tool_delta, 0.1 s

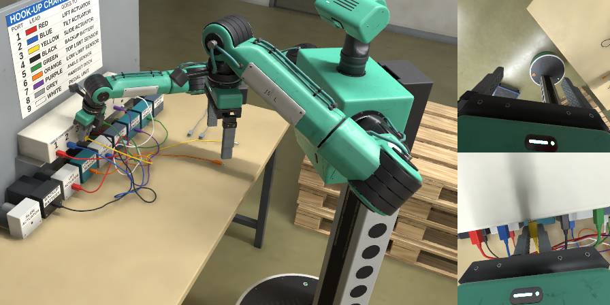R -413 986 1511, -31 94 12, 38 1 93, 15. L 25 564 896, 0 100 0, -25 0 97, 110. Base. Camera 1968, 4 56 83, 100 -8 0

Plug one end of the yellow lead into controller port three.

R509500503500501500485 L502501501500500500500
